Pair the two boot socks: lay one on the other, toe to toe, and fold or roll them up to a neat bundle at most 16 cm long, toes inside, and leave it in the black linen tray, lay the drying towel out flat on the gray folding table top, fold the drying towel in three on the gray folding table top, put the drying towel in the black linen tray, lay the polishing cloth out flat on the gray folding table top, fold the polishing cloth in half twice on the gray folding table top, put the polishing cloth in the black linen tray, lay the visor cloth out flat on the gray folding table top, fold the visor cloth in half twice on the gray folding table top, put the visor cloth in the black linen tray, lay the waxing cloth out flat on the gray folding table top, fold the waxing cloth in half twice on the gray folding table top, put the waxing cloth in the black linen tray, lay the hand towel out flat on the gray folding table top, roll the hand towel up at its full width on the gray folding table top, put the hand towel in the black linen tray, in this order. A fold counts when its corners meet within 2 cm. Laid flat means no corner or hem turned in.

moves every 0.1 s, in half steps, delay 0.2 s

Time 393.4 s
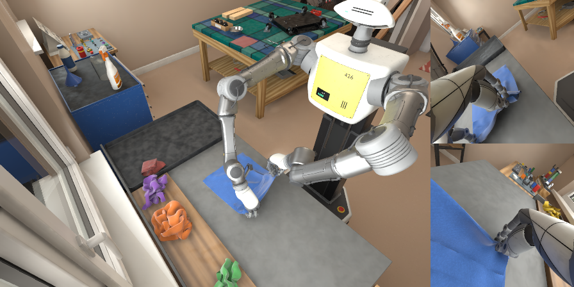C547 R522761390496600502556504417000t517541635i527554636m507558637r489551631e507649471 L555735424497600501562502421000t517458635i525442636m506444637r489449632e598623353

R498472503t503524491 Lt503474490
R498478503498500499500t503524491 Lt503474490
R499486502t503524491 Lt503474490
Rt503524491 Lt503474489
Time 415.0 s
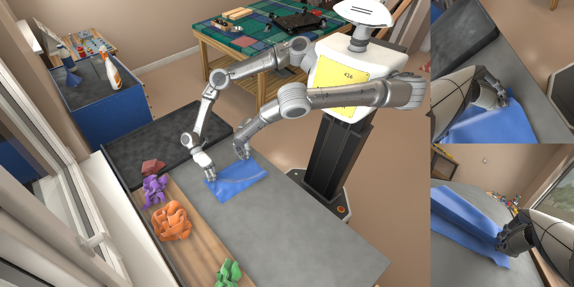C547 R479761437520591463548458423000t517541635i527555636m507558637r489551631e496670521 L523758471525591469560460431000t517457636i524441636m507444638r489448632e560638426

Rt503524491 L501502508t503473489
R500498500t503524491 L501500506t503473489
Rt503524491 Lt503473489
Rt503524491 Lt503473489
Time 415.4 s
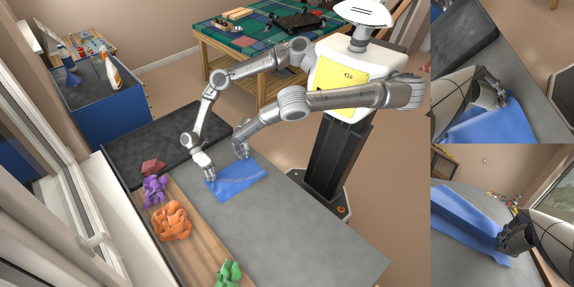C547 R478762438520591463548458423000t517541635i527555636m507558637r489551631e496670521 L522759473526591469560460431000t517457636i524441636m507444638r489448632e560640426

Rt503524490 Lt503473489
Rt503524490 Lt503473489
R500496500t502523491i495486494r500501500 L503500502t503475490i498513495r500500499e500516493
R499496502t501511495i497496498m499499498r500509501 L502498504t501487495i500504498m500501497r500492500
R498494503t499494498i499512500m499512499r500515501 L501496506t499506498i501491499m500489498r500486501
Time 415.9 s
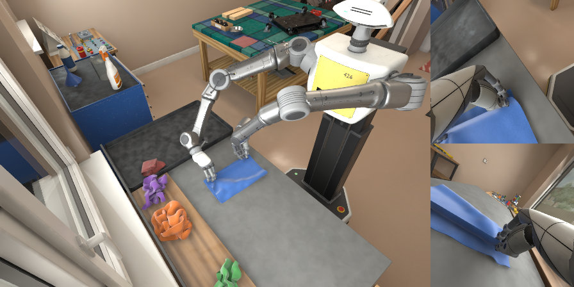C547 R478762438520591463548458423000t517541635i527555636m507558637r489551631e496670521 L522759473525591469560460431000t517457636i524441636m507444638r489448632e560641426

R498494506t498485500i500519500m499514499r500526502 L500494507t497517498i500486499m500482498r500475502e501516496
R498496506t497481500i500520499m500515499r500518500 L499496504t497520499i500483500m499485499r500482500
R501496506t498488501i499513499m500510500r500509499 L498498503t498515500i500489500m499489500r500490498e502518494
R501496506i499504499m500505500r500502499 L499498504t499505500m500495500
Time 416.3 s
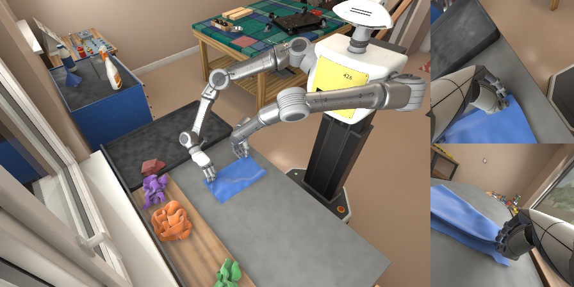C547 R477761439520591463548458423012t516537633i526564636m506567635r489566632e496670522 L521759474526591469560459431011t517461634i525434635m507435635r488433633e560642425

R501496506 L498496506e502516494
R499496504r500501500 L499496504
R500496503
hold
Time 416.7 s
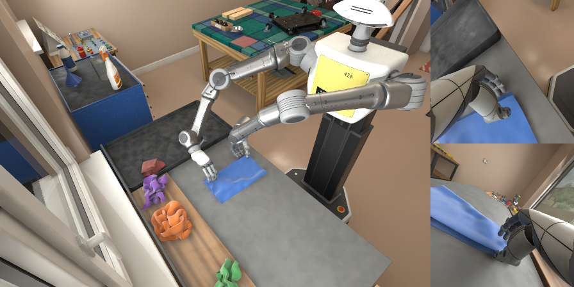C547 R476761440520591463548458423035t514525634i525576635m506576635r489576632e496670522 L520759475526591469560460431036t514475634i525423635m507424635r488423631e560644425

hold
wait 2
L503496500
hold
hold
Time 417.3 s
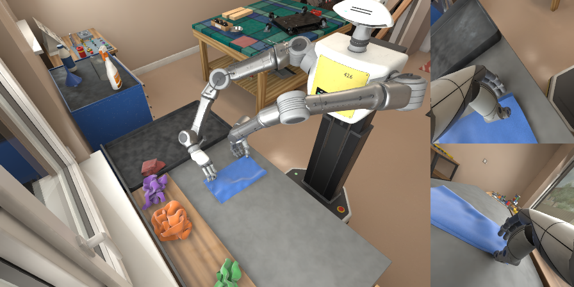C547 R476761440520591463548458423035t514525634i525576635m506576635r489577632e496670522 L520759475526591469560460431035t514475634i525423635m507423635r488423631e560644424

hold
R500490503 L500492507e501514496
R498484506 L496484512
R498476510 L494476513e501506498
R498470513 L494470513e500506493
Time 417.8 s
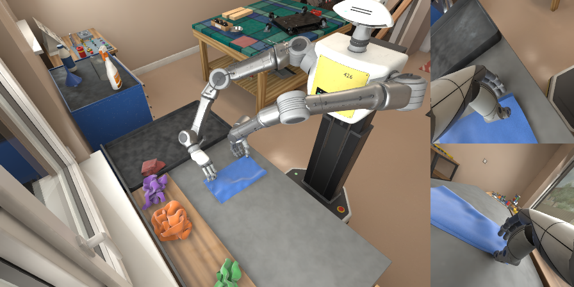C547 R476761440520591463548458423035t514525634i525576635m506576635r489577632e496669523 L520758476526591469560460431035t514475634i525423635m507423635r488423631e560644424

R495470514502502501500 L499470504502498504500
R494476515506504502500 L507470497505498506500
R491472516509506504500 L515466479509498509500
R493476520511508505500 L528468464512496511500e504434466
